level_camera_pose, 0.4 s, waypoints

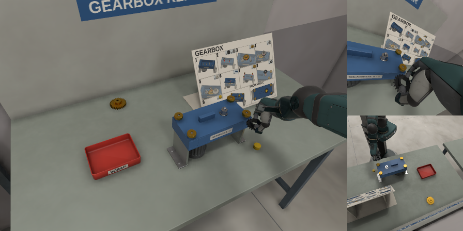R 278 527 521, -21 98 4, 18 0 98, 15, tips 17 25 107, 18 67 108, 6 44 65. Base. Camera 699, 2 69 73, 100 -3 0
R569632380479598504518500598015t500500500i500500500m500500500 B500500500

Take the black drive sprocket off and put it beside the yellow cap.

R577661375479598505523500597000t500502499i500496498
